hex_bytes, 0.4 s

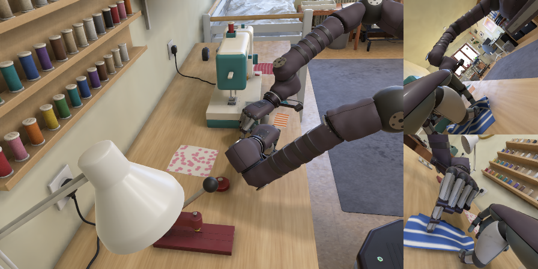R 112 644 927, -38 90 -19, -71 -42 -56, 25, tips 15 13 140, 15 70 140, 7 35 80, -9 32 70, -22 31 63. L 183 644 873, 21 81 55, -55 57 -62, 0, tips 15 -32 141, 15 -46 142, 7 -37 66, -9 -36 58, -23 -35 52. Camera 674, -5 55 84, 100 8 0

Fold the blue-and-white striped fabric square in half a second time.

816854808800800800C848008008008008008008008008008008008008008008008008047FD800800800FFF800800800800800800800800800800800800800800800
